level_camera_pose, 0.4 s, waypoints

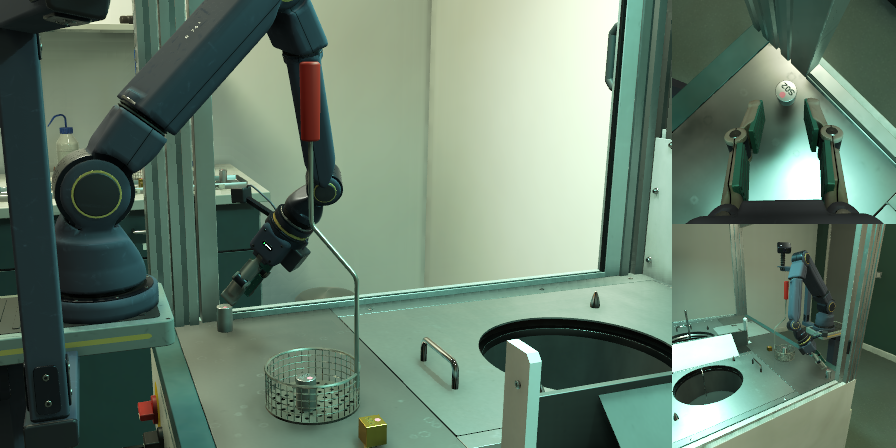R -149 352 1092, -58 78 25, 39 0 92, 38. Camera 425, 0 22 98, 100 0 0
R463588523442578525539500592038

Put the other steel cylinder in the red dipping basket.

R456598526442578526541500591038
